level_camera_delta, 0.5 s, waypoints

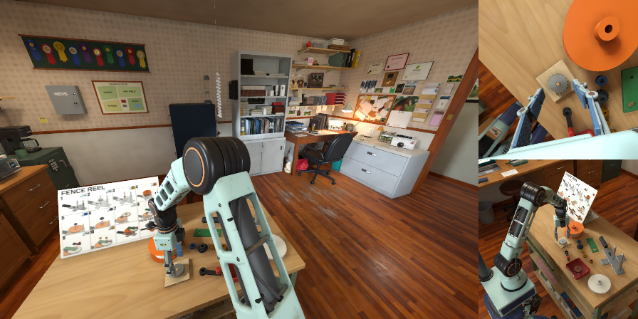R -250 618 422, 0 100 -1, 2 1 100, 69. Camera 683, 0 39 92, 100 0 0

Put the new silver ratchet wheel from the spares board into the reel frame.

R496536499501499500500
